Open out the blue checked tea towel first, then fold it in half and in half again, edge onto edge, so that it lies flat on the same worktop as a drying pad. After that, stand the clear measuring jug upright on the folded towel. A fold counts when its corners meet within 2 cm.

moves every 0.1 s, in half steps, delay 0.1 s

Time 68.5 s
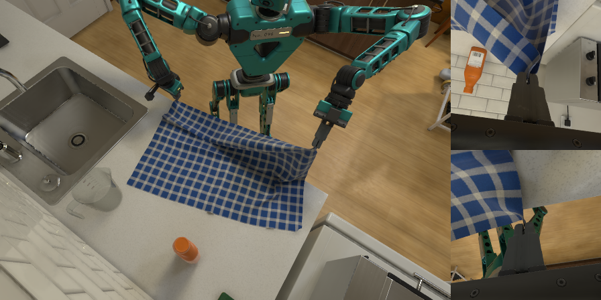C564 R459726422515596523417500556001e421644470 L577679342467567433589500455002e650633427

R501528493503500497500
R498516496502500499500
hold
hold
R499504498 L499500498
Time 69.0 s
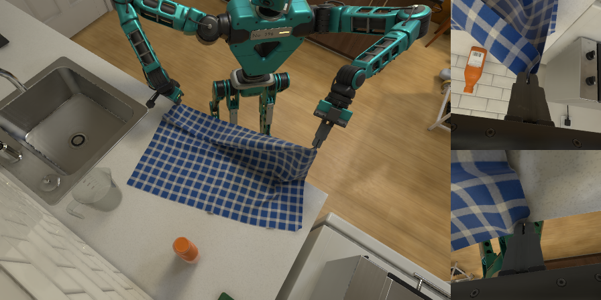C564 R459732421517595526417500556001e419646464 L577679342467567433589500455002e650633427

hold
hold
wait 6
R500500500500500500500
hold
hold
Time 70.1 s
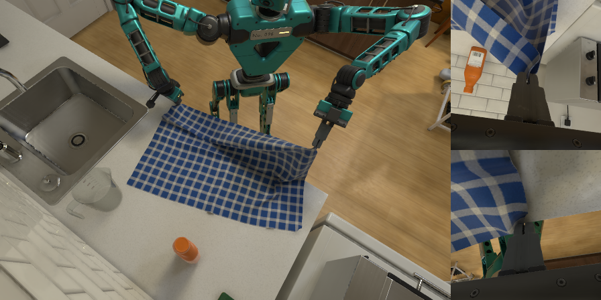C564 R459732421518595526417500556001e419646464 L577679342467567433589500455002e650633427

hold
R500500500
hold
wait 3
R500500500500500500539
hold
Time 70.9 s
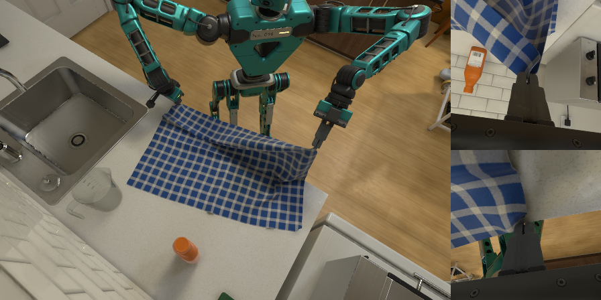C564 R459732421518595526417500556001e419646464 L577679342467567433589500455002e650633427

hold
hold
hold
hold
hold
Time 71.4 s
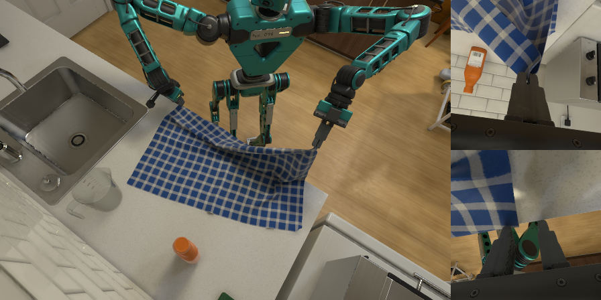C564 R459732421518595526417500556037e419646464 L577679342467567433589500455002e650633427

hold
R494502502
R484506509
R474502511498500501500
R468490507494498502500
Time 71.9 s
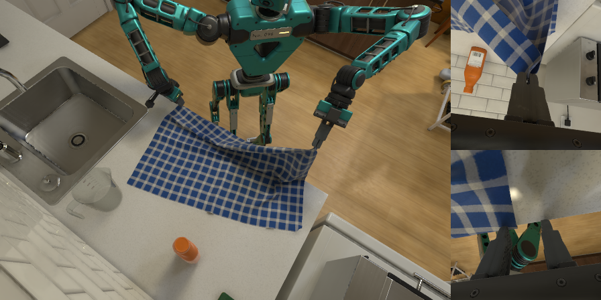C564 R458733422518595526417500556040e420645465 L577679342467567433589500455002e650633427

R467474488492498506500
R470456459489498509500
R471452432483496511500
R471466415476494515500
R469478405472492516500
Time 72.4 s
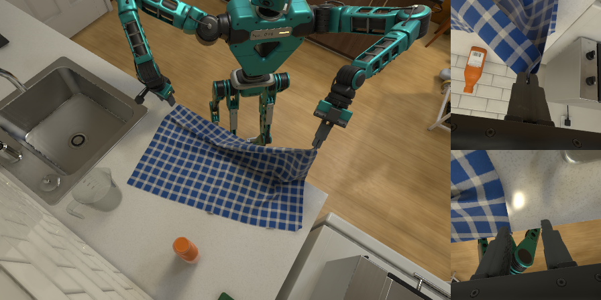C564 R449724414511598517416500554040e421643470 L577679342467567433589500455002e650633427

R467482401470494517500
R467484401470494517500
R467484401468494518500
R468484398468494518500
R469488400470494517500
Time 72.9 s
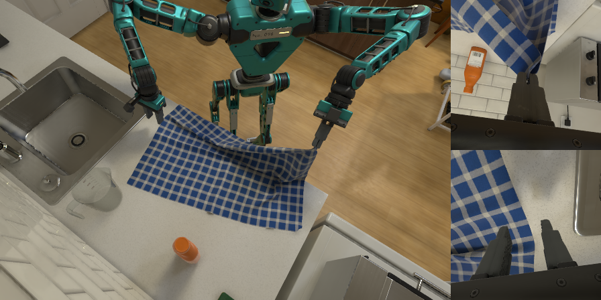C564 R440719387495599489413501548040e418648461 L577679342467567433589500455002e650633427

R471496401470494517500
R474504402468492516500
R477510403468492516500
R477516405467492514500
R479518405467490514500
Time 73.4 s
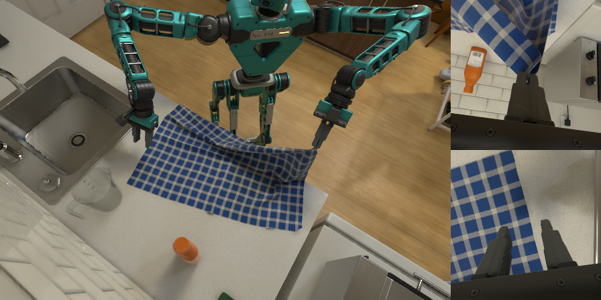C564 R433718360482590461409500542040e416656449 L577679342467567433589500455002e650633427

R480520406469490513500
R481520415471492512500
R486516430474494511500
R491510452482496508500
R495506478
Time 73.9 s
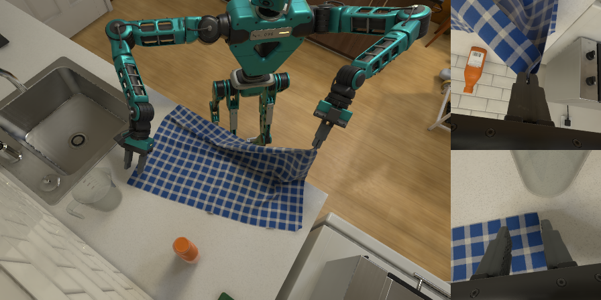C564 R428722337477575438407500536040e417665438 L577679342467567433589500455002e650633427

hold
hold
R503514497
R505530491
R505536491
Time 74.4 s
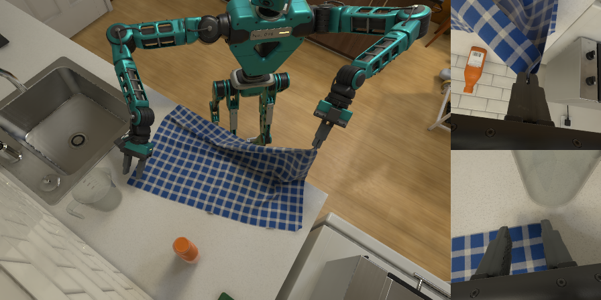C564 R427724332476570433406500534040e417667436 L577679342467567433589500455002e650633427

R502534495
R493526499501502502500
R485518500499506503500
R470508502494514502500
R456506503494520502500
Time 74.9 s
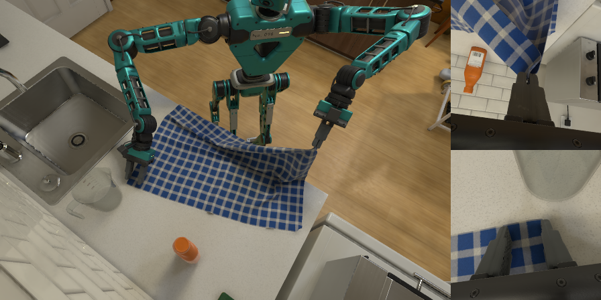C564 R426732331474570433407500536040e418670433 L577679342467567433589500455002e650633427

R448506505495522504500
R450506504495520504500
R457506505495518504500
R467506503496516502500
R481506501
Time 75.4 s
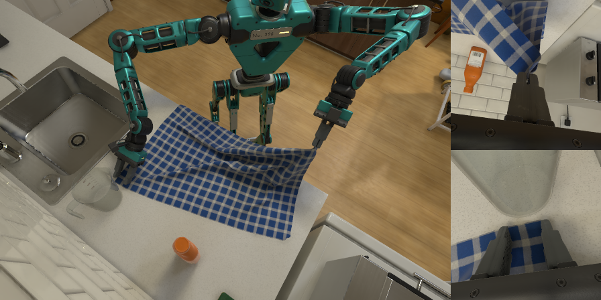C564 R414732332460564435415500552040e418670434 L577679342467567433589500455002e650633427

hold
hold
R496506502
hold
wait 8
R511488511504498498540
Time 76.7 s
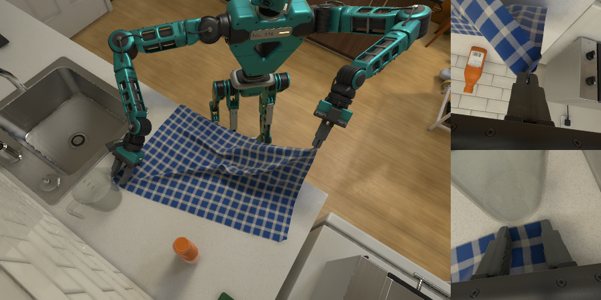C564 R412732332458564436417500555040e418670433 L577679342467567433589500455002e650633427

R529468516506494498540
R556454505506490498540
R579458493506486498540
R595472477506484498534
R598482470504482498500
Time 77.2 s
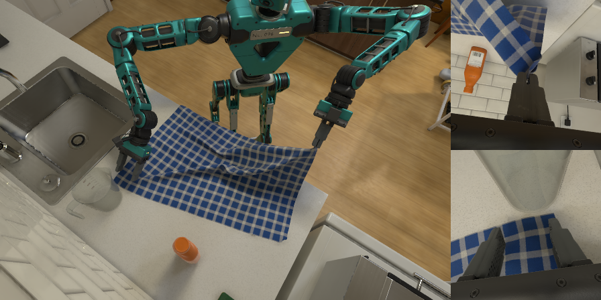C564 R424724333464567436413499549063e418668435 L577679342467567433589500455002e650633427

R601486466502482499500
R600486464502482499500e521530448
R600488464502482499500
R600488464502482499500
R600494464502482499500
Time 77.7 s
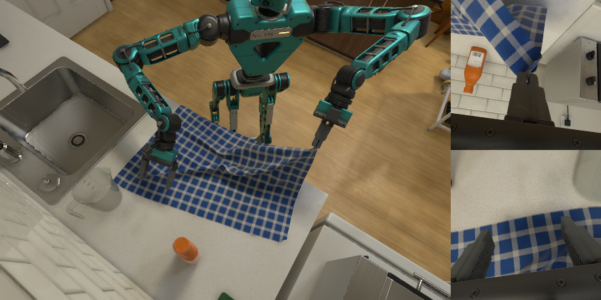C564 R452719324475569432406499533088e423677421 L577679342467567433589500455002e650633427

R597496463499484498500
R595502462497484499500
R592506461498484501500
R588510461498484501500
R588514461497484499500
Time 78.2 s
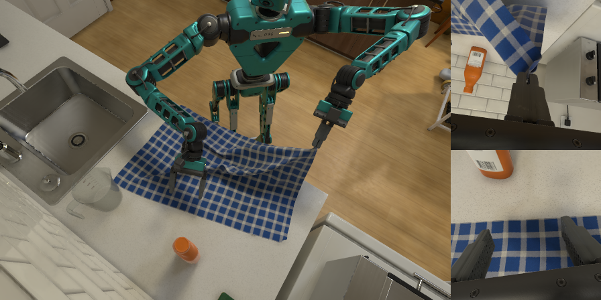C564 R479719313487569429402499518088e435686405 L577679342467567433589500455002e650633427

R588514461497484499500
R588512461498484501500
R590512460498484501500
R586512462497486499500
R573510467497488499500
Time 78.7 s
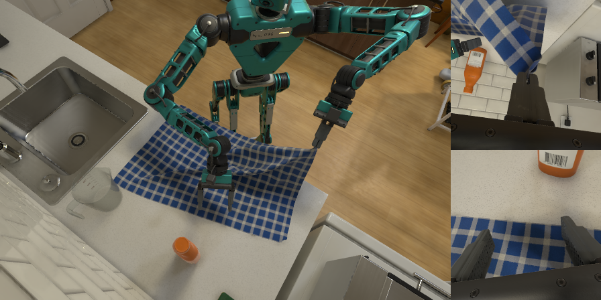C564 R503723302497568427400499503088e452691393 L577679342467567433589500455002e650633427

R555506477497490499500
R529504488
R509502496500498500500
hold
hold
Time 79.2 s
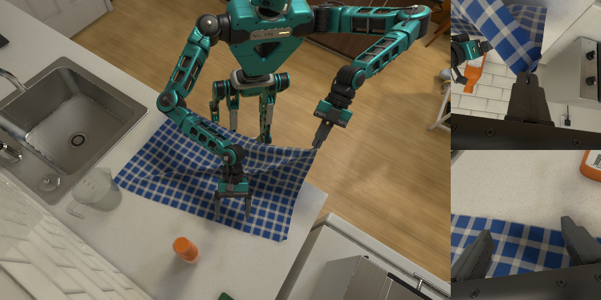C564 R516724297503567426400500496088e461692388 L577679342467567433589500455002e650633427

R502518504
R502534506497498499500 L500502500
R502536504 L501504497
R499528498 L503510497
R495520483497506499500 L510534493502502499500
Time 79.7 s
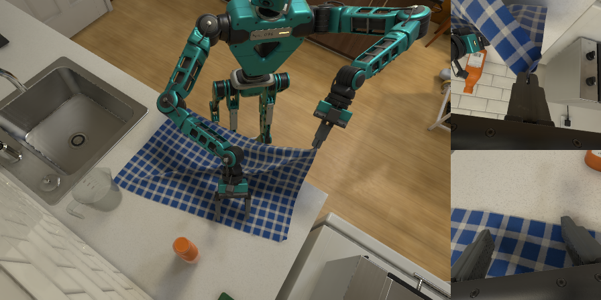C564 R516729297504567426400500495088e461695389 L577679342467567433589500455002e650634427

R489508463494512500500 L517560489
R484506452492516501500 L521576483504500498500
R482506447491516499500 L521584483
R480506448491516499500 L520584481504500498500e499534481
R481506449494516500500 L524584475e497534482
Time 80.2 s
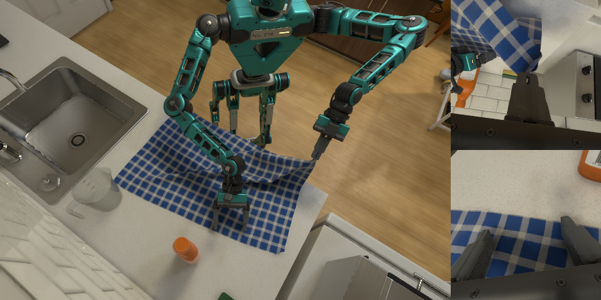C564 R513732288496562421400500505088e468696387 L581695338467569435589500455002e651642423

R481506454494514500500 L523582471501500497500
R482506458494514500500 L523580471
R483506459496512500500 L520576470502500499500
R484506463496512500500 L520574470
R487506473496510500500 L516562476502500499500
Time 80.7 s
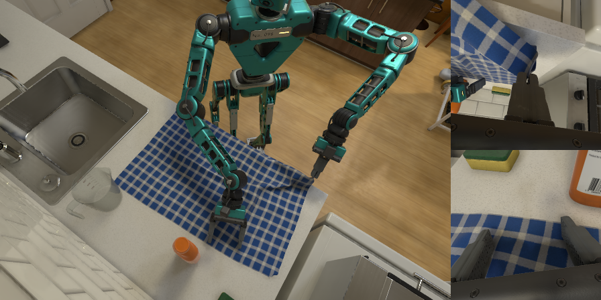C564 R509732275485557419402500518088e479694383 L587718331468570437589500455002e650653418

R490506482498506501500 L511548480
R490506487500504500500 L506536484
R493506490499504498500 L506528489
R495506493 L504516494
hold
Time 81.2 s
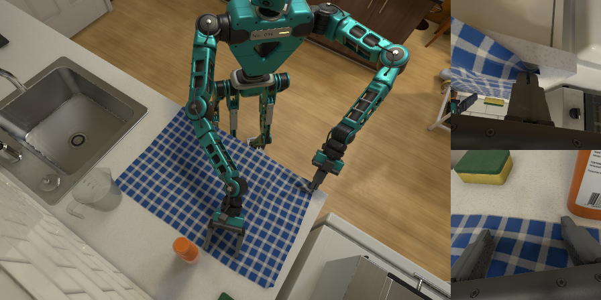C564 R506731270480554418403500523088e486692382 L590731326468571437589500454002e647660414

hold
L499500498
hold
hold
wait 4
L500502500500500500540
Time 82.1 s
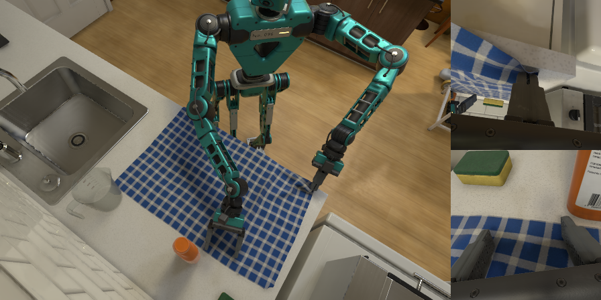C564 R506731270480554418403500524088e487692381 L590731326468571437589500455002e647661414

L500502500500500500540
L499502498500500500540
L499500498500500500536
hold
hold
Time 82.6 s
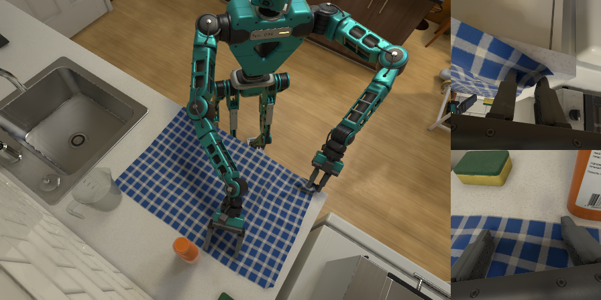C564 R506731270480554418403500524088e487692381 L590731326468571437589500454031e647661414

hold
hold
R497500503 L505502496
R498486512504502498500 L513502490
R499470522506502498500 L522502484
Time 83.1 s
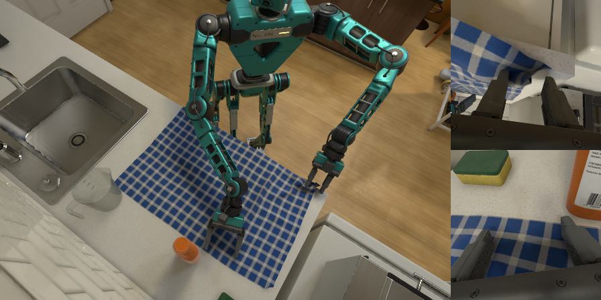C564 R506731271480555419403500524088e486692382 L591731325468571437589500454044e647661414

R496456536507504497500 L527500482
R487458556513506495500 L523498484
R476468577521508493500 L510492493502500499500
R467476592525510492500 L500488500e494484496
R463476598526512489500 L496486502502500499500e494484496
